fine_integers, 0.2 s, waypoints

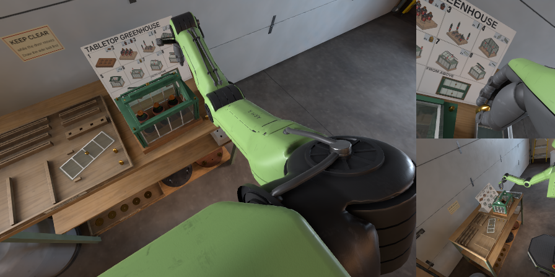R 729 -282 230, 0 0 -100, 95 -30 0, 7, tips 15 36 125, 24 58 125, 6 58 126, -11 43 56. Base. Camera 106 -34 756, 42 -25 -87, -52 -85 0
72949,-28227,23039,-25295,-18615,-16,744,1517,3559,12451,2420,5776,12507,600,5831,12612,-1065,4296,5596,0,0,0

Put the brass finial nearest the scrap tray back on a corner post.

72906,-28326,23023,-25291,-18611,-37,0,1456,4564,12151,2346,5447,12404,574,5134,12320,-1065,4319,5662,-15,0,410
